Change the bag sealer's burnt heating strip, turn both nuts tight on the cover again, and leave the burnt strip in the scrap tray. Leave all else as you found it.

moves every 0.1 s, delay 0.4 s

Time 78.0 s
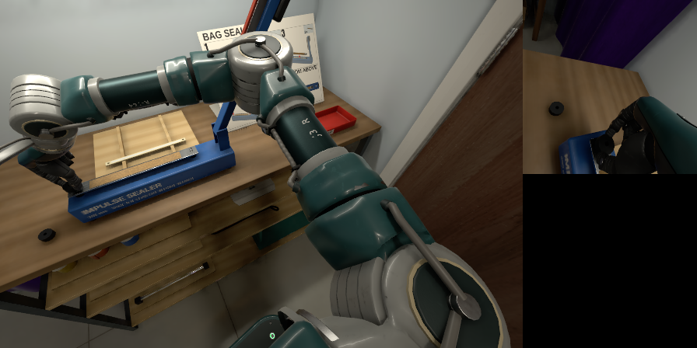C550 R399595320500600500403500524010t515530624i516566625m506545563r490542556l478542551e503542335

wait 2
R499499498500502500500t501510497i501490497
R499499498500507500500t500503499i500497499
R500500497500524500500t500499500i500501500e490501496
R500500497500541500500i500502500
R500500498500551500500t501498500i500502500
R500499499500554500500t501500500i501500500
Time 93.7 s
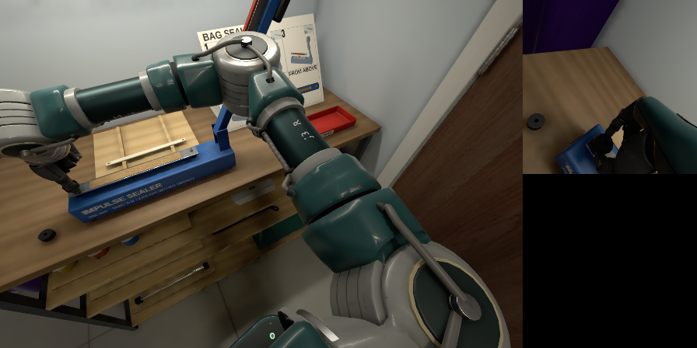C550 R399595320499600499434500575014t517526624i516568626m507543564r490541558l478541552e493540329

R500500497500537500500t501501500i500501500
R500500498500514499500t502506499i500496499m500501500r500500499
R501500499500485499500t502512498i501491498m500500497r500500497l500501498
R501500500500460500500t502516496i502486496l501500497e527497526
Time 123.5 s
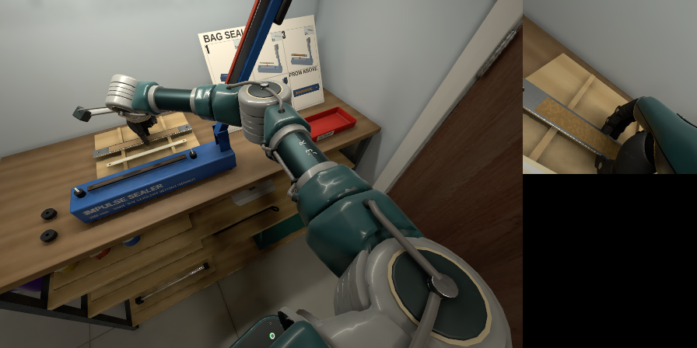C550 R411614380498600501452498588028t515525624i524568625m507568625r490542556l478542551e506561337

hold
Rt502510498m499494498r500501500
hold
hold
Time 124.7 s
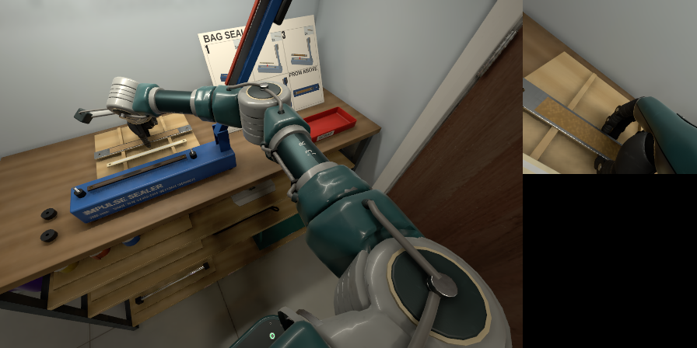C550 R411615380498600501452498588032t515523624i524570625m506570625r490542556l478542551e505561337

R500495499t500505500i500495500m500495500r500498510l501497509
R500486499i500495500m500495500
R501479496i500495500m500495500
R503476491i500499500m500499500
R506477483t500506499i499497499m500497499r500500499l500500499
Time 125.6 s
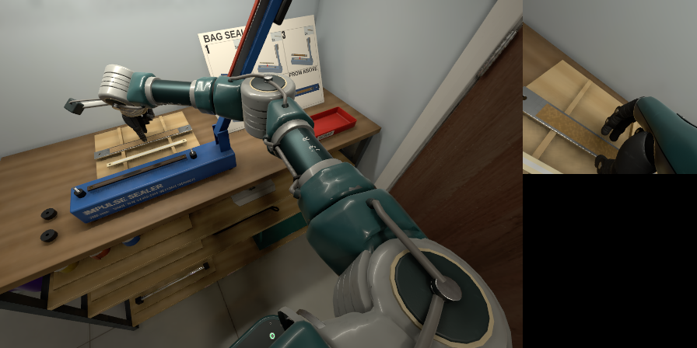C550 R413606377498600501452498588024t515527624i524567625m506567625r490540566l479539559e508557338

R520481445i500501500r500500501l500500501
R518483450
R516487457500500499500
R513493465
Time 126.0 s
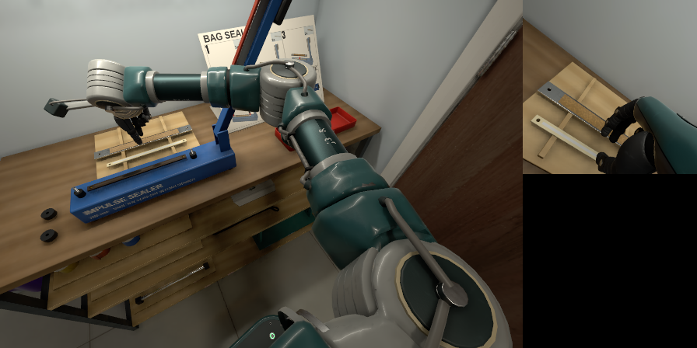C550 R419597359497600503452496588019t515531623i524565625m506564624r490540565l479539559e517552340

R510501473
R506507482
R503512490
R501511495500500500500
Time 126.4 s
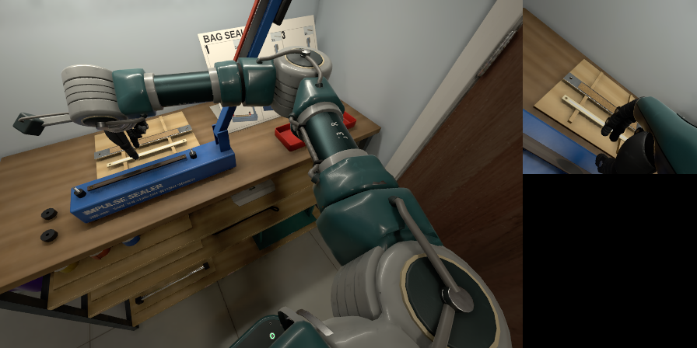C550 R426592342497600504452495588024t515527624i524566625m506566625r490540566l479539560e520548340

hold
hold
R500500499
hold
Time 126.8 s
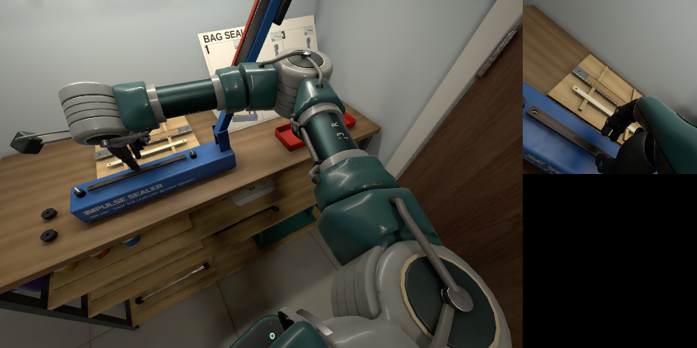C550 R428596337498600504452496588024t515527624i524566625m506566625r490540566l479539560e520550341

R500502499
R499505498
R499508498
R499510499
R500509499501500499500
R500508499
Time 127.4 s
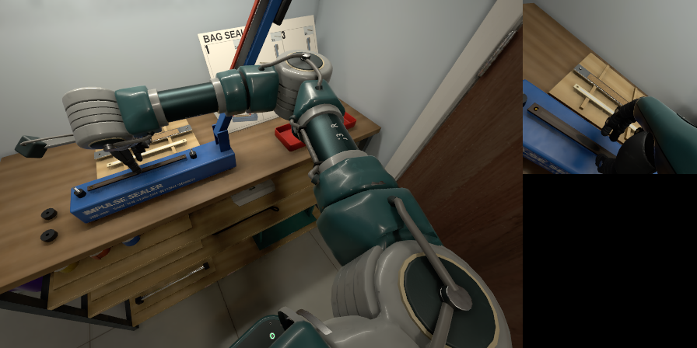C550 R428597337498600503452496588024t515527624i524566625m506566625r490540566l479539560e520550341

R500505498
hold
hold
Rt500502500i500498500m500498500
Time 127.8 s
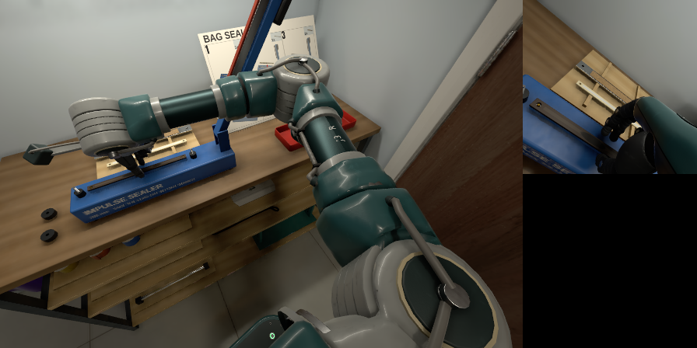C550 R428601337498600504452496588024t515527624i524566625m506566625r490540566l479539560e520552341

R500500499t500504500i500496500m500495500
hold
Rt500503500i500496500m500495500
Rt500503500i500496500m500495500
Ri500496500m500495500
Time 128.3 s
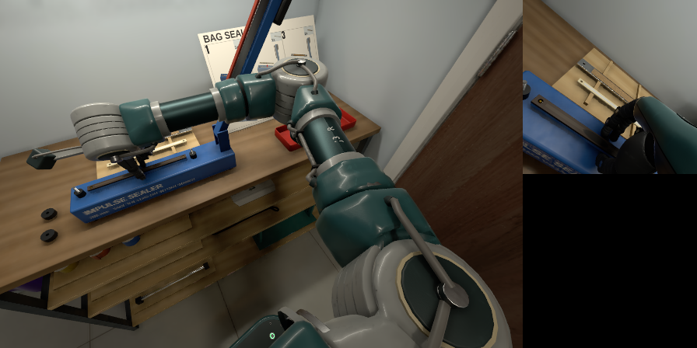C550 R428602337499600504452496588022t515528624i524565625m506565625r490540566l479539560e520552341

Rt500501500i500496500m500499500
Rt500503499i500499500m500499499r500500499l500500499
Rt501508498i499498499m500497498r500500497l500500497
Rt501511496i499497498m500495497l501500497
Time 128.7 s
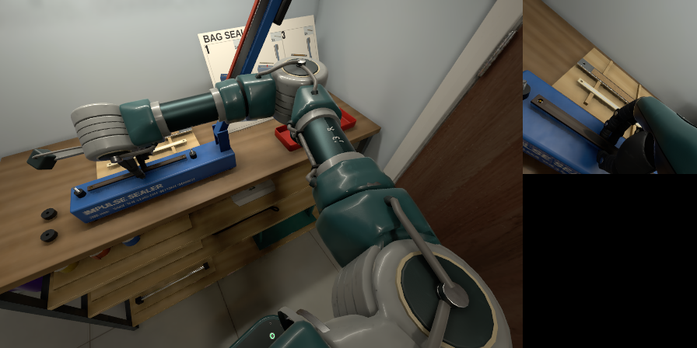C550 R428602337499600504452496588012t515532624i524560625m506559625r490540566l479539560e520553341

R500499499t501510497i499496498r500500497
R500498499t501510497i499495498m499494498r500500497l501501497
R500496499
R500494499r500500497l500500498
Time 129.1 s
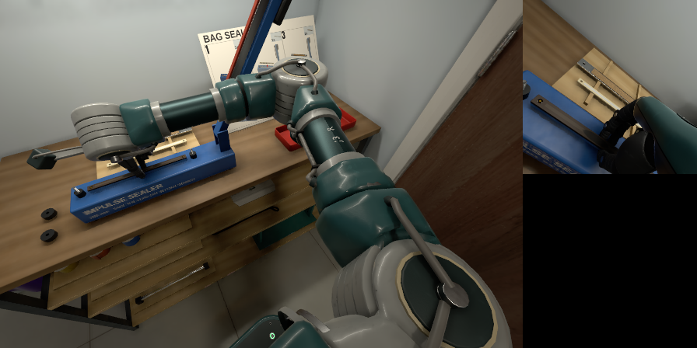C550 R428602337499600504452496588010t516534623i523559625m507559625r490540563l479539557e520553341

R500493499r500501497l500500498
R500492498
R500490498r500501498l500501498
R499490498
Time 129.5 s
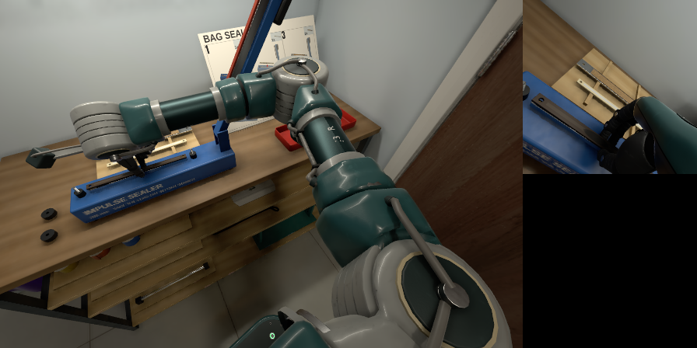C550 R428601337499600504452496588010t515534623i523559625m506558625r490540561l479540555e520552341

R499491499
Rt500510498r500501498l500501499
R500498499
hold
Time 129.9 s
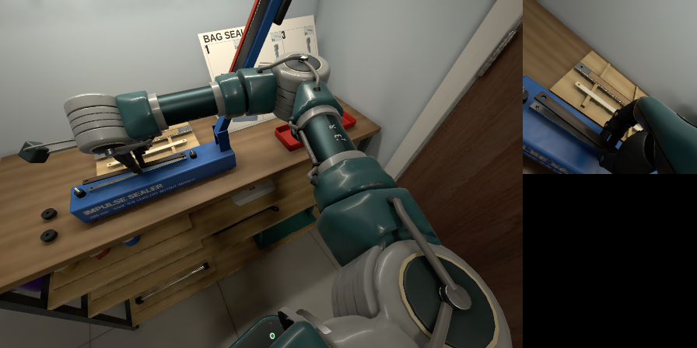C550 R428597337499600504452496588009t516534624i523559625m506558625r490541558l478541552e520550341

Rt500511497r499502499
R501498499
R506494498500501500500
R514489496
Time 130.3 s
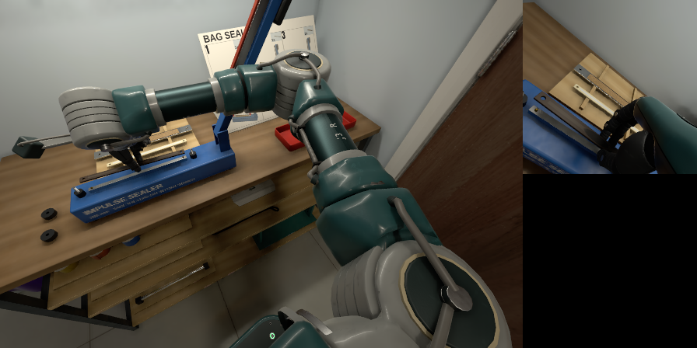C550 R428596337499600504452496588010t515534624i523559625m506558625r490542556l478542551e520550340

R525482494
R535475494500501500500
R544471494500502500500
R550471495500503499500
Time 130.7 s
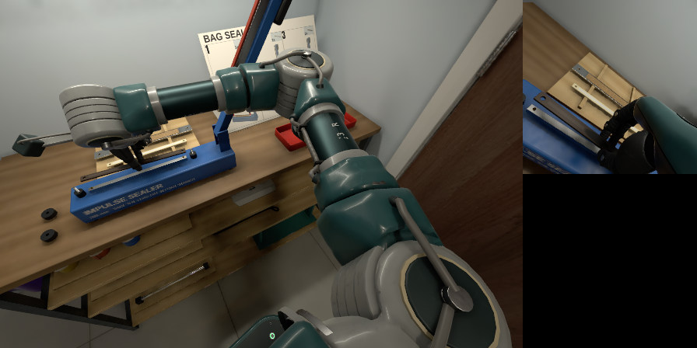C550 R432593336499600504453496588009t515534624i523559625m506558625r489543556l478542551e522549341

R554474497499503499500
R556479499499504499500
R558485503500505499500
R559491507500506499500
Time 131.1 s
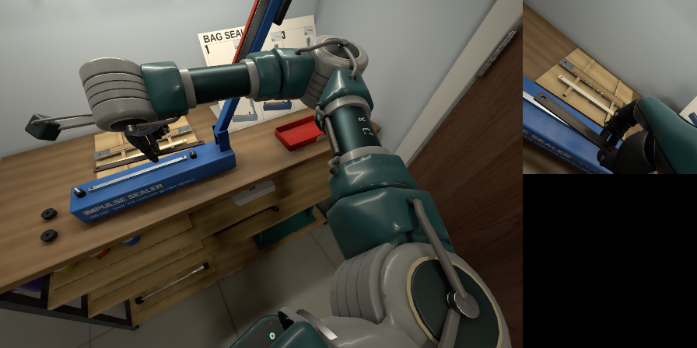C550 R448583334498600504455495589009t515534624i523559625m506558625r489543556l478542551e537544341

R559497511499506499500
R557502516499506499500
R555507521499507499500
R553510525500507499500
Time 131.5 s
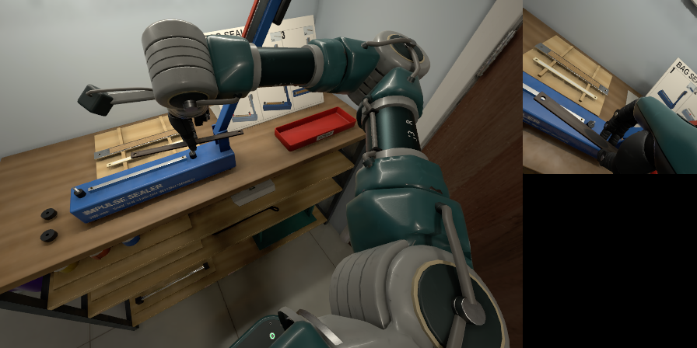C550 R476576337499600504463496593009t515534624i523559625m506558625r489543556l478542551e560544337

R550512528500506499500
R548513531500506499500
R545514535500505499500
R543515538500504499500
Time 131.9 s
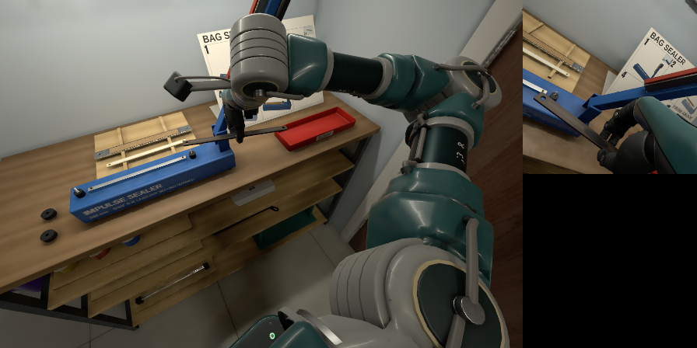C550 R496579345500600503471497596009t515534624i523559625m506558625r489543556l478542551e584551326

R542515541
R542516543500500500500
R541517543500498500500
R538517543500497499500t499511496i500496499
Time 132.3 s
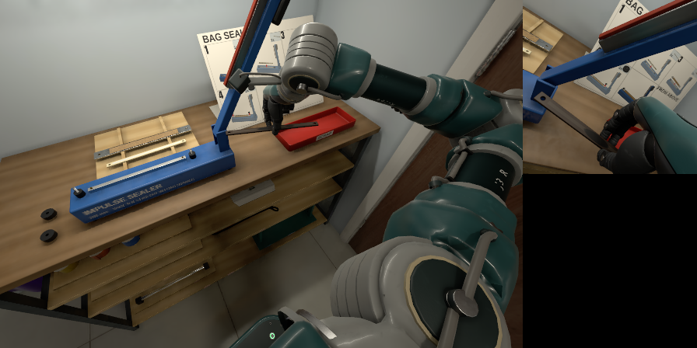C550 R516585360501600502478498597009t515534624i523559625m506558625r489543556l478542551e599556313

R536518544500496499500
R534519543500495500500
R531521539500496500500
R526521534501497500500e496503507
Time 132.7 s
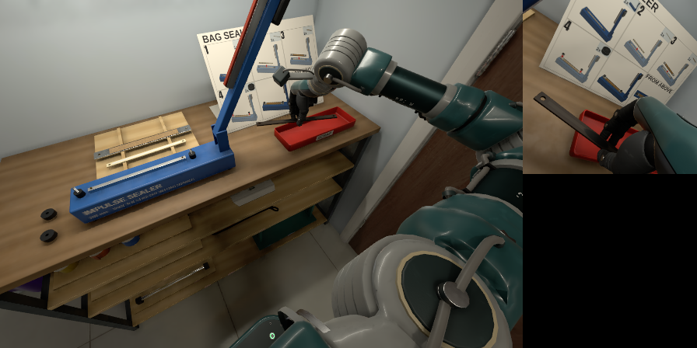C550 R533592379502600501475500597009t515534624i523559625m506558625r489543556l478542551e604556305

R517521525501498500500e495503507
R511520516e496502506
R504516507
R500510501
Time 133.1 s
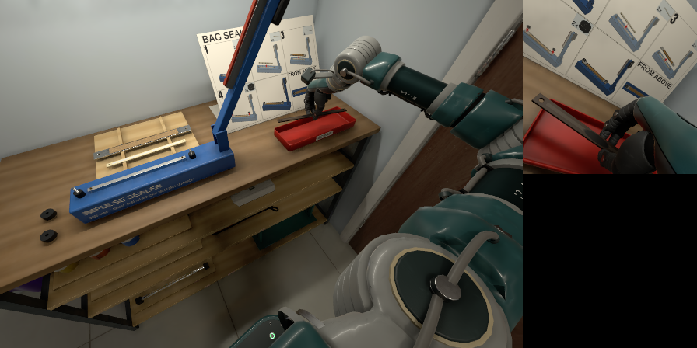C550 R547601396502600500470501595009t514534624i524559625m506558625r489543556l478542551e603556307

R499505499
hold
hold
Rt501510497
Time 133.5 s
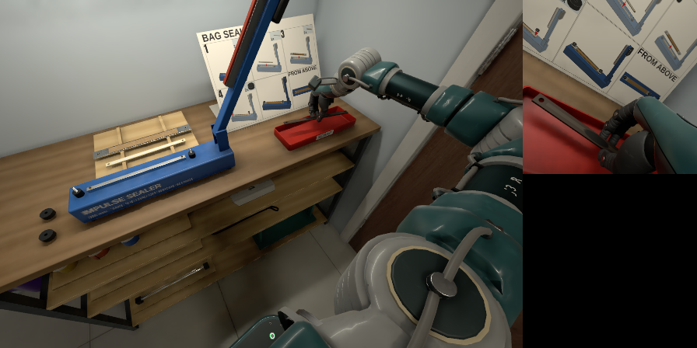C550 R550608400502600500469501595009t514534624i524559625m506558625r489543556l478542551e602557308

hold
hold
R499498498
hold
hold
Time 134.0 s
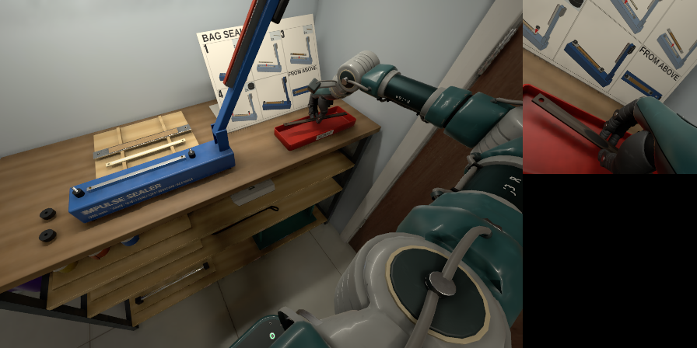C550 R550608401502600500469500595009t515534624i524559625m506558625r489543556l478542551e602557308

hold
R500501498
R501504498
R501508497
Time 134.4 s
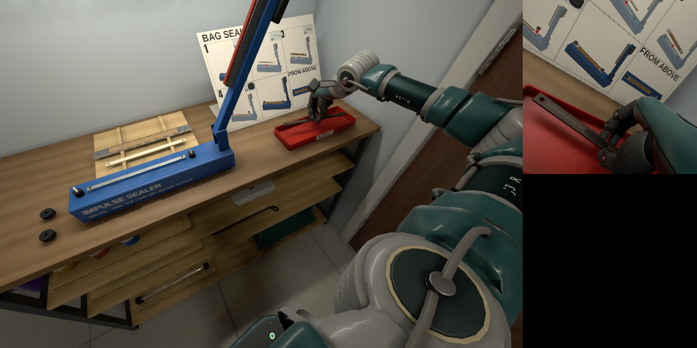C550 R549608400502600500469500595009t515534624i524559625m506558625r489543556l478542551e602556308

R501511497
R501513497
R501512497
R500509498
R500506498
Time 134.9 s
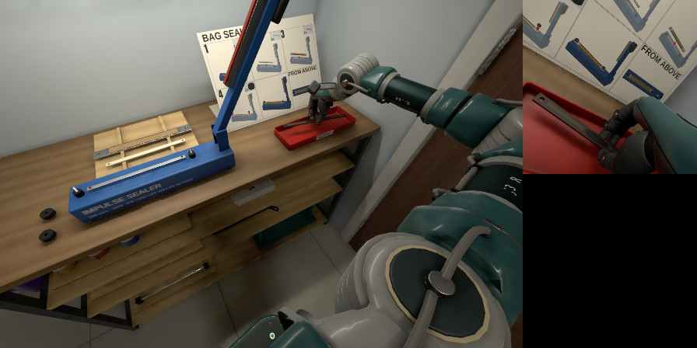C550 R550611400502600500469500595009t515534624i524559625m506558625r489543556l478542551e602556308

hold
hold
hold
Rt501505499i499498500m500497499
